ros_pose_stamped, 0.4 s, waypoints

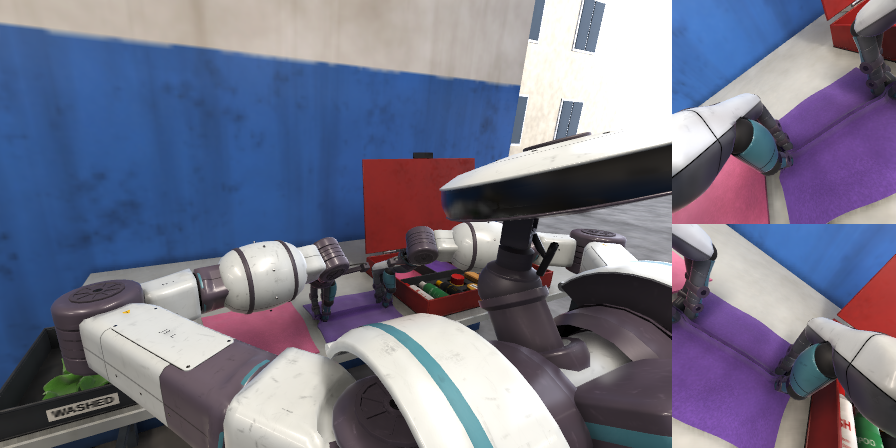R 718 -180 846, 1 4 -100, 100 7 2, 3, tips 21 40 154, 30 63 155, 5 64 154. L 717 24 846, 2 -4 -100, -100 7 -2, 3, tips 21 -41 154, 30 -64 155, 5 -65 155. Base. Camera -59 343 1361, 87 -40 -28, -41 -91 2
right_pose: {position: {x: 0.7176, y: -0.1804, z: 0.8460}, orientation: {x: -0.681, y: -0.732, z: -0.019, w: 0.008}}
right_gripper: {position: 0.0028}
right_thumb: {thumb_x: 0.0212, thumb_y: 0.0403, thumb_z: 0.1540}
right_index: {index_x: 0.0297, index_y: 0.0629, index_z: 0.1550}
right_middle: {middle_x: 0.0053, middle_y: 0.0640, middle_z: 0.1538}
left_pose: {position: {x: 0.7171, y: 0.0244, z: 0.8462}, orientation: {x: 0.682, y: -0.731, z: 0.018, w: 0.007}}
left_gripper: {position: 0.0030}
left_thumb: {thumb_x: 0.0211, thumb_y: -0.0411, thumb_z: 0.1540}
left_index: {index_x: 0.0301, index_y: -0.0643, index_z: 0.1554}
left_middle: {middle_x: 0.0054, middle_y: -0.0646, middle_z: 0.1546}
base: {forward: 0.0000, left: 0.0000, turn_left: 0.000}

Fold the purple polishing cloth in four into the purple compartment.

right_pose: {position: {x: 0.7167, y: -0.1809, z: 0.8664}, orientation: {x: -0.680, y: -0.732, z: -0.019, w: 0.007}}
right_gripper: {position: 0.0000}
right_thumb: {thumb_x: 0.0230, thumb_y: 0.0594, thumb_z: 0.1482}
right_index: {index_x: 0.0289, index_y: 0.0509, index_z: 0.1506}
right_middle: {middle_x: 0.0056, middle_y: 0.0608, middle_z: 0.1522}
left_pose: {position: {x: 0.7154, y: 0.0245, z: 0.8661}, orientation: {x: 0.682, y: -0.731, z: 0.018, w: 0.006}}
left_gripper: {position: 0.0000}
left_thumb: {thumb_x: 0.0232, thumb_y: -0.0606, thumb_z: 0.1481}
left_index: {index_x: 0.0291, index_y: -0.0514, index_z: 0.1505}
left_middle: {middle_x: 0.0060, middle_y: -0.0603, middle_z: 0.1521}
base: {forward: -0.0001, left: 0.0001, turn_left: 0.000}
